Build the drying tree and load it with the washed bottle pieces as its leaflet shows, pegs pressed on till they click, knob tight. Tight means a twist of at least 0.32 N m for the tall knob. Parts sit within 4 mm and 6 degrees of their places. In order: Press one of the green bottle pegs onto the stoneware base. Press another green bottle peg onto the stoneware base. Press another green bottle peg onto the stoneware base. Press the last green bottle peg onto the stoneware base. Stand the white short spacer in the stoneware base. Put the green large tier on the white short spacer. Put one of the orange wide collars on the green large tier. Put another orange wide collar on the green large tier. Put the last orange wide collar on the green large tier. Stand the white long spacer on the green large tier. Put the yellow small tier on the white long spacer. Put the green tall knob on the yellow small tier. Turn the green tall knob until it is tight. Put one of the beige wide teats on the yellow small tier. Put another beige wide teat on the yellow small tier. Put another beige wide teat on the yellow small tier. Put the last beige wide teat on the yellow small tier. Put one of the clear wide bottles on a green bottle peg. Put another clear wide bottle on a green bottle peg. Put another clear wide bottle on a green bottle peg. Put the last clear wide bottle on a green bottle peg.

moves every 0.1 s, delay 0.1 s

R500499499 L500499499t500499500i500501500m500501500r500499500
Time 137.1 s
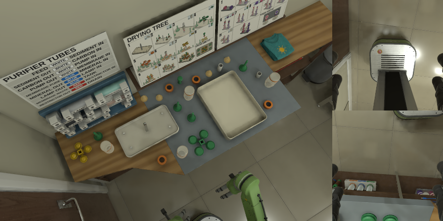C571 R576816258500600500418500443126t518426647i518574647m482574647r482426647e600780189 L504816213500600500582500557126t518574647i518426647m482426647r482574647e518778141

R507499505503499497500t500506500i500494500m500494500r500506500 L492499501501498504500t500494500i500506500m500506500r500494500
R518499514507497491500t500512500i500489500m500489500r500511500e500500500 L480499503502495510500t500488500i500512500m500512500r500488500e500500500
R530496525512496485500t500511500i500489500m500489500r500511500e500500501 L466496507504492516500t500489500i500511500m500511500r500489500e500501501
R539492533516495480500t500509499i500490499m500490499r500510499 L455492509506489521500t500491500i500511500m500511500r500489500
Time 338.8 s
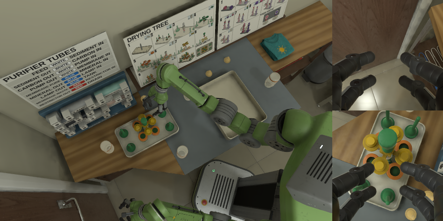C571 R480788350467588465427499568033t518476647i518525647m482525647r482475646e563758332 L448803227436577493489500599033t518524647i518476647m482476646r482524646e554792215

R530533542490528513500
R522540541493529513500
R511544538496531511500
R497547534498533507500
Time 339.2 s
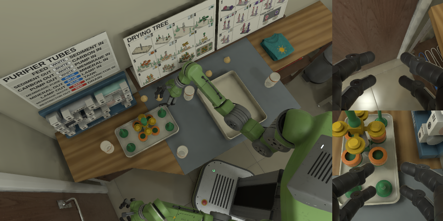C571 R490801366439574474461500592033t518476647i518525647m482525647r482475646e581775331 L448802227436577493489501599033t518524647i518476647m482476646r482524646e554792215

R485548531500532504500
R471544527501526504500
R461538524501517506500
R452527517501503508500
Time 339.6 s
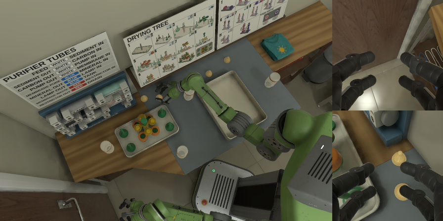C571 R484819381427569501502501600033t518476647i518525647m482524647r482476646e585786327 L448803227436577493489501599033t518524647i518476647m482476646r482524646e554792215

R449516511502492509500
R456506505502487509500
R469502501501488507500
R484499498500492504500
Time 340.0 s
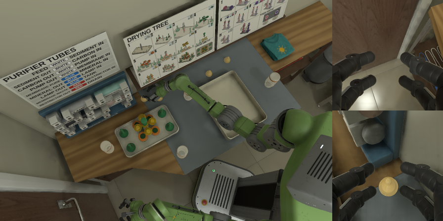C571 R463828387420559496495500600033t518476647i518525647m482524647r482476646e570784339 L448803227436577493489501599033t518524647i518476647m482476646r482524646e554792215

hold
hold
hold
hold
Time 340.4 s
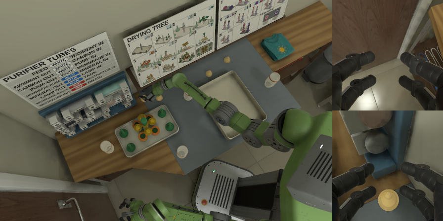C571 R461827387419557492491500600033t518476647i518525647m482524647r482476646e569783340 L448802227436577493489501599033t518524647i518476647m482476646r482524646e554792215

hold
R499499499
R499499498
R499499498
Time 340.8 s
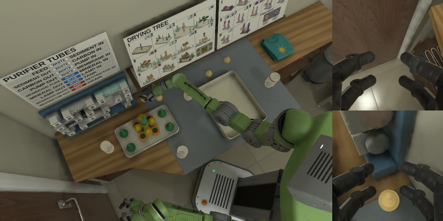C571 R460828386419557492490500600033t518476647i518525647m482524647r482476646e569783340 L448803227436577493489501599033t518524647i518476647m482476646r482524646e554792215

hold
hold
hold
R501508499t500496500i500504500m500504500r500496500
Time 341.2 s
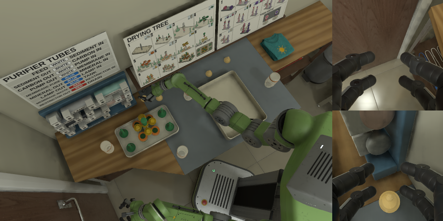C571 R460828386419557492490500600033t518476647i518525647m482524647r482476646e569783340 L448803227436577493489501599033t518524647i518476647m482476646r482524646e554792215

R501517500t500490500i500509500m500510500r500490500
R502525500m500509500r500491500
R502525501
R503522500
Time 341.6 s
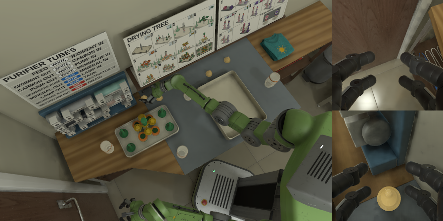C571 R460835386419558492490501600050t518467647i518532647m482533647r482467647e568784341 L448803227436577493489501599033t518524647i518476647m482476646r482524646e554792215

R503515501i500501500
R502507500
hold
hold
